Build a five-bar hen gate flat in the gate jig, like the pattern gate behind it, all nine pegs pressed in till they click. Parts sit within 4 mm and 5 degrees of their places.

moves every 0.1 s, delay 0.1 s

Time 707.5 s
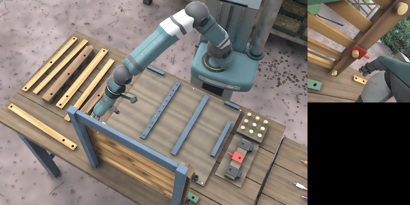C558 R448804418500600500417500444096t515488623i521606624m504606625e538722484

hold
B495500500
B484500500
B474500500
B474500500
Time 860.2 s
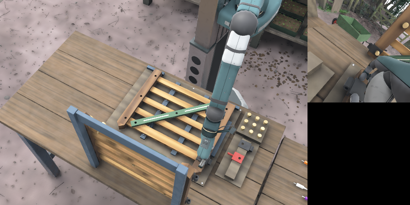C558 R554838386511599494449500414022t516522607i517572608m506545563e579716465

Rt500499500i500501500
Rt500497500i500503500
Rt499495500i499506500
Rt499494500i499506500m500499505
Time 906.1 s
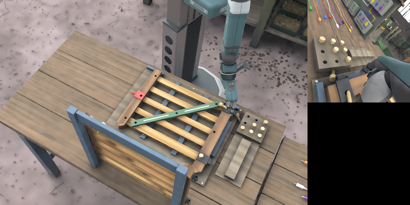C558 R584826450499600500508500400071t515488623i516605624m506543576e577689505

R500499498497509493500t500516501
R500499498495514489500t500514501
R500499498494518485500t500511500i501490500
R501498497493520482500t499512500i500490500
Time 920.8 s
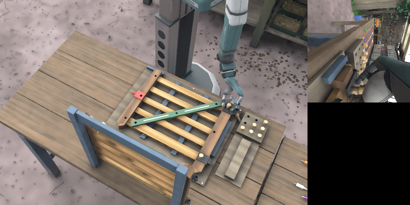C558 R585833450460568439583498444014t515526624i516568625m506543568e578707507

R500498500t501500501m500500502
R500489500m500500502
R500480500m500500502
R500478500502502498500
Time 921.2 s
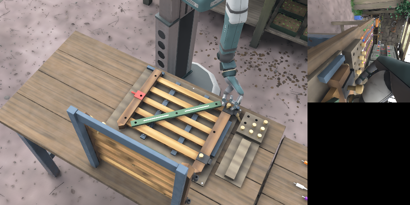C558 R585830450460568439583498444015t515526624i515568625m506543573e578705508

R500482499504504496500
R500489496505506493500
R500494495506508491500
R500497495507509490500
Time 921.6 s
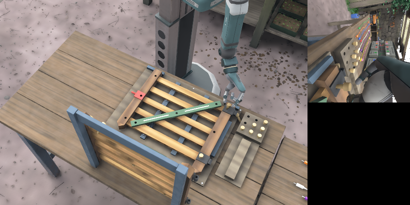C558 R585824450462575446578495438015t515526625i515568625m506543574e577697512

R501498496507509490500
R501498496507509490500
R500497495507509490500
R499498495506510490500
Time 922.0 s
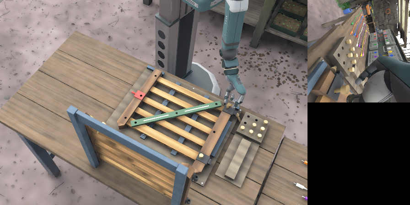C558 R586823448468585459568491427015t515526625i515568625m506543574e576695514

R499499496506510491500
R500498496507510491500
R500498496507510491500
R499499496506510491500
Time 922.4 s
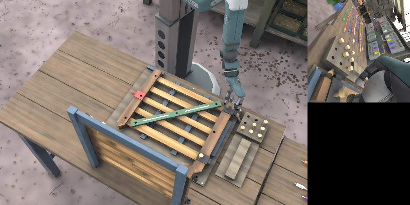C558 R586823447474592470556490418015t515526625i515568625m506543574e575693514

R498499495506511491500
R499499496506511491500
R499499496506511492500
R499500496506511492500
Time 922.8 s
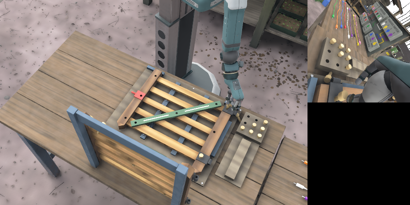C558 R586822446485598484539491408015t515526625i515568625m506543574e573692515

R498500497506511492500
R498500497506511492500
R498500497506511493500
R498501497505509494500
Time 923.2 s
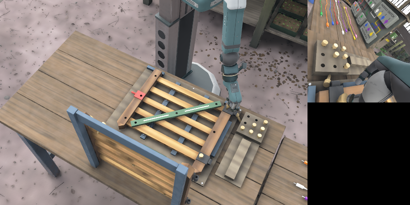C558 R585823445495600495522496403015t515526625i515568625m506543574e572692514

R499503498503507496500
R500505499
R500508500500501499500
R499512500
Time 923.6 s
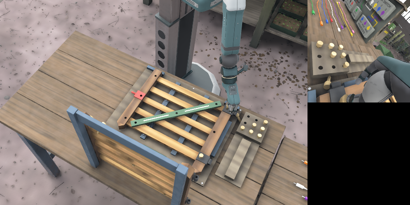C558 R585824444500600499514499401015t515526625i515568625m506543574e572694514

R499515501
R500511500
Rt501499500
R500509501t501498500
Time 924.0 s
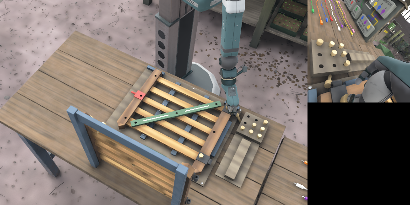C558 R585826444500600499513499401013t514527624i515568625m506543574e572696512

R500509501500500500500
R500508501
R500503501t502497501
R500497501
R501492500t502497501
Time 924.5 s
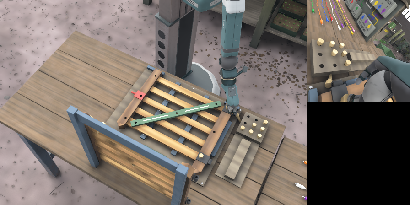C558 R585826444500600500513500401015t515526624i515568625m506543574e572696512

R501489500
R500493500t499501500
R500498500
hold
